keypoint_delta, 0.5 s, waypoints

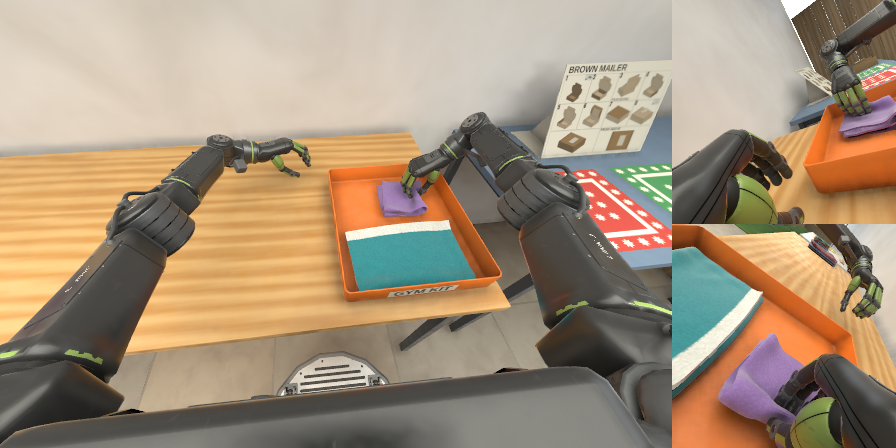R 245 490 502, -6 99 -8, -99 -7 -8, 9, tips 18 37 124, 21 61 125, 4 61 125, -13 56 122, -28 58 109. L -107 442 563, 58 81 9, -70 55 -47, 31, tips 15 -24 124, 21 -70 125, 4 -70 125, -13 -70 122, -28 -73 109. Base. Head -5 52. Camera 527, 0 79 61, 100 0 0

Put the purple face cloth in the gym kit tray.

R501499499522501503491501500t496489500i500507500m500508500r500511500l500511500 L500499500503498501497503497t500499500i500501500m500499500r500499500l500500500 B500500500
